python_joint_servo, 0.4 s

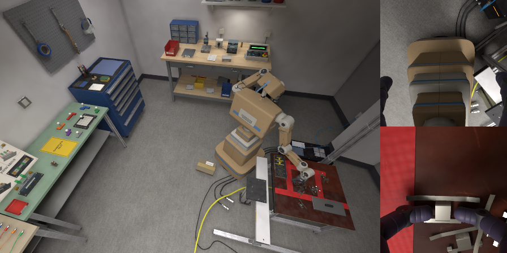R joints 3 18 100 75 3 -93 -54, -21 -664 2, 0 0 -100, 67 -74 0, 23, tips 0 -20 130, 0 20 131. L joints 124 -14 -89 95 -82 26 -69, 283 -26 337, 0 0 -100, 0 -100 0, 126, tips 0 75 146, 0 -74 147. Torso joints 309. Base. Camera -1148 -536 1673, 36 51 -78, 79 -61 -4
right.servo_j([0.055, 0.315, 1.740, 1.304, 0.051, -1.622, -0.944])
right.gripper.move(0.023)
right.move_thumb(0.000, -0.020, 0.130)
right.move_index(0.000, 0.020, 0.131)
left.servo_j([2.156, -0.240, -1.545, 1.655, -1.431, 0.455, -1.208])
left.gripper.move(0.126)
left.move_thumb(0.000, 0.075, 0.146)
left.move_index(0.000, -0.074, 0.147)
torso.move(0.309)
base.move(0.000, 0.000, 0.000)

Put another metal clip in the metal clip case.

right.servo_j([0.055, 0.312, 1.741, 1.288, 0.047, -1.604, -0.949])
right.gripper.move(0.016)
right.move_thumb(0.000, -0.017, 0.130)
right.move_index(0.000, 0.014, 0.130)
left.servo_j([2.157, -0.241, -1.545, 1.653, -1.431, 0.456, -1.208])
